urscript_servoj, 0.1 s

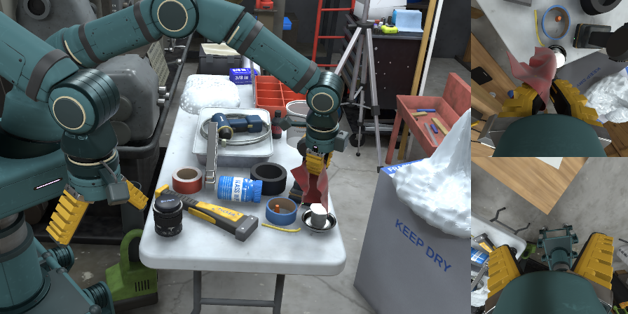R joints -32 43 -11 86 -13 60 30, 571 18 325, 0 0 -100, 0 -100 0, 87. L joints 19 49 -25 64 -9 56 -14, 578 565 211, -4 17 -99, -25 95 17, 0. Torso joints 105. Camera 1095 -239 772, -60 62 -51, 70 72 4
servoj([-0.5501, 0.7507, -0.1851, 1.4945, -0.2257, 1.0524, 0.5312]) # right
rq_move(1) # right
servoj([0.3318, 0.8467, -0.4292, 1.1123, -0.1614, 0.9762, -0.2426]) # left
rq_move(255) # left
set_torso([0.105])

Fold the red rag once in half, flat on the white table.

sync()
